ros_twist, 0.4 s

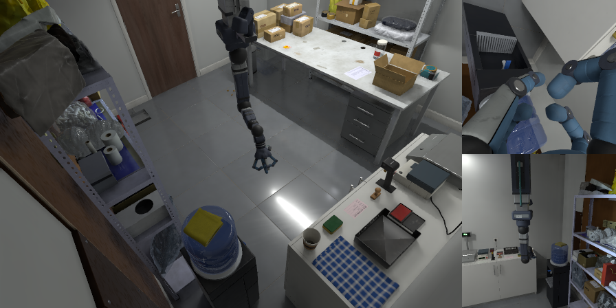R 447 -27 145, 57 -3 -82, 82 -5 57, 6, tips 0 0 147, 23 0 108, 0 23 108, -23 0 108. Base. Camera 1426 -439 1430, -68 15 -72, 32 94 -11

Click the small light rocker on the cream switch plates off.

twist: {linear: {x: 0.116, y: -0.208, z: 0.148}, angular: {x: -0.02, y: -0.15, z: -0.39}}
gripper: {position: 0.007}
thumb: {thumb_x: 0.000, thumb_y: 0.000, thumb_z: 0.000}
index: {index_x: 0.000, index_y: 0.000, index_z: 0.000}
middle: {middle_x: 0.000, middle_y: 0.000, middle_z: 0.000}
ring: {ring_x: 0.000, ring_y: 0.000, ring_z: 0.000}
cmd_vel: {linear: {x: -0.001, y: -0.001}, angular: {z: 0.000}}
